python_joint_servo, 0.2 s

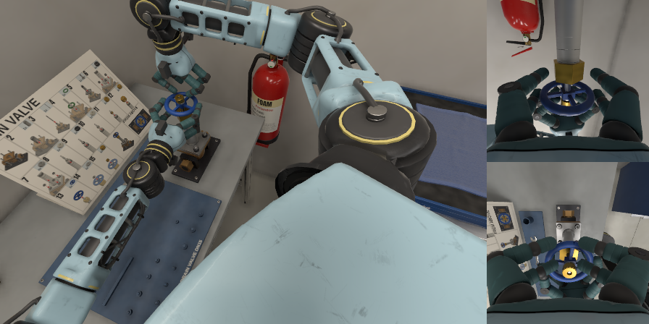R joints 72 58 -66 94 -105 101 13, 510 -341 258, 3 -10 -99, -95 -31 0, 25, tips 19 -21 109, 19 20 109, -19 21 109, -19 -21 109. L joints 46 -8 -77 65 -45 -6 -2, 494 -301 231, 45 -89 -7, 89 45 0, 59, tips 19 40 131, 19 -35 131, -19 -49 131, -19 48 131. Torso joints 841. Base. Head -52 58. Camera 96 -57 669, 32 -42 -85, -79 -61 0
right.servo_j([1.263, 1.021, -1.148, 1.636, -1.825, 1.760, 0.233])
right.gripper.move(0.025)
right.move_thumb(0.019, -0.021, 0.109)
right.move_index(0.019, 0.020, 0.109)
right.move_middle(-0.019, 0.021, 0.109)
right.move_ring(-0.019, -0.021, 0.109)
left.servo_j([0.795, -0.136, -1.342, 1.131, -0.787, -0.097, -0.038])
left.gripper.move(0.059)
left.move_thumb(0.019, 0.040, 0.131)
left.move_index(0.019, -0.035, 0.131)
left.move_middle(-0.019, -0.049, 0.131)
left.move_ring(-0.019, 0.048, 0.131)
torso.move(0.841)
base.move(0.000, 0.000, 0.000)
head.move(-0.910, 1.010)

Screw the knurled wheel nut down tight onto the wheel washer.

right.move_thumb(0.019, -0.020, 0.109)
right.move_middle(-0.019, 0.020, 0.109)
left.servo_j([0.801, -0.140, -1.382, 1.156, -0.793, -0.204, -0.005])
left.gripper.move(0.073)
left.move_thumb(0.019, 0.045, 0.131)
left.move_index(0.019, -0.044, 0.131)
left.move_middle(-0.019, -0.043, 0.131)
left.move_ring(-0.019, 0.043, 0.131)
